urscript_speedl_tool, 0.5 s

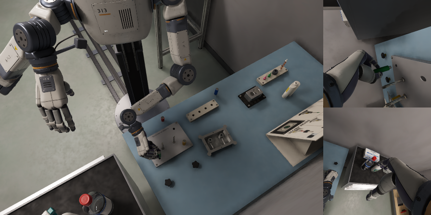R -288 605 322, 0 100 0, 15 0 -99, 96, tips 15 -12 123, 21 106 124, 4 106 125, -13 107 122, -28 104 102. L -58 1065 331, 78 61 -13, 18 -2 98, 4, tips 16 -34 124, 16 -60 125, 7 -44 62, -10 -43 56, -22 -42 51. Base. Camera 1156, -3 88 47, 100 4 0

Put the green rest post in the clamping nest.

speedl(in_tool([0.000, 0.000, 0.000, 0.00, 0.00, 0.00]), a=5) # right
rq_move(0) # right
set_thumb([0.000, 0.000, 0.000]) # right
set_index([0.000, 0.000, 0.000]) # right
set_middle([0.000, 0.000, 0.000]) # right
set_ring([0.000, 0.000, 0.000]) # right
set_little([0.000, 0.000, 0.000]) # right
speedl(in_tool([0.020, 0.001, 0.016, 0.00, 0.00, 0.00]), a=5) # left
rq_move(255) # left
set_thumb([0.000, 0.000, 0.000]) # left
set_index([0.000, 0.000, 0.000]) # left
set_middle([0.000, 0.000, 0.000]) # left
set_ring([0.000, 0.000, 0.000]) # left
set_little([0.000, 0.000, 0.000]) # left
set_base([0.000, 0.000, 0.000])
